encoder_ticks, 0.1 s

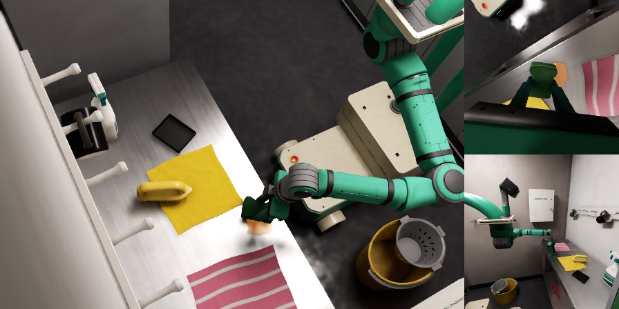R joints -84 80 90 116 -83 -80 6, 550 207 929, 20 -16 -97, 61 79 0, 48. Camera 985 541 2337, -28 -34 -90, -88 46 10
1096,2961,3067,3371,1104,1141,2113,48

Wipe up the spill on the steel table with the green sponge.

1102,2957,3068,3338,1105,1142,2139,46
